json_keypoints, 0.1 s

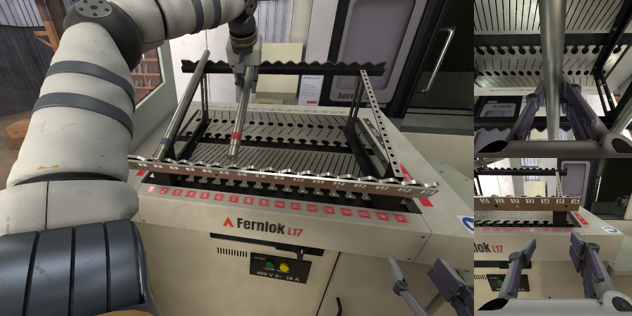R 438 70 899, 71 71 -1, 71 -71 0, 62. L 452 577 1139, 43 42 -80, -70 71 0, 23. Camera 64 76 1232, 50 72 -47, 82 -57 0
{"right": {"points": [353.3, -14.4, 899.2, 409.3, 99.4, 898.4, 467.1, 41.5, 898.6]}, "left": {"points": [400.3, 526.1, 1234.6, 436.4, 592.4, 1138.8, 466.9, 561.5, 1138.8]}}

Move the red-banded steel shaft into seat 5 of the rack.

{"right": {"points": [352.5, -15.3, 900.2, 408.5, 98.5, 899.7, 466.3, 40.5, 900.0]}, "left": {"points": [382.3, 539.8, 1240.1, 426.4, 597.4, 1144.0, 440.5, 583.3, 1144.1]}}
